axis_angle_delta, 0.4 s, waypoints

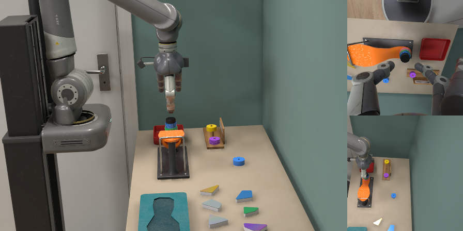R 380 -6 182, 0 0 -100, 0 100 0, 52, tips 0 -40 175, 30 125 157, 0 36 178, -30 125 157. Camera 374 -1842 755, 1 95 -32, 100 -2 -4

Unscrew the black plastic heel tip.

position: -0.2 0.0 -1.6; rotation: 0.21 -0.93 0.31 0.2; gripper: 5.6; thumb: 0.0 -0.1 0.0; index: 0.0 0.0 0.0; middle: 0.0 0.3 0.0; ring: 0.0 0.0 0.0
